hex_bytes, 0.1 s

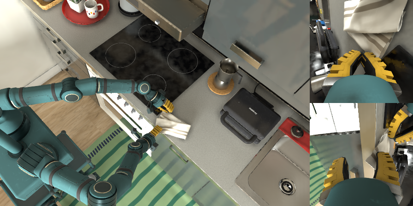R 50 1347 491, 51 59 63, 36 -81 46, 62. L 120 1302 616, 73 59 -34, -53 81 25, 0. Camera 2226, 3 89 45, 100 -3 0

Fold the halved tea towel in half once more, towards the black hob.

80581A7F37B47F080B8AE800800800800800800FFF
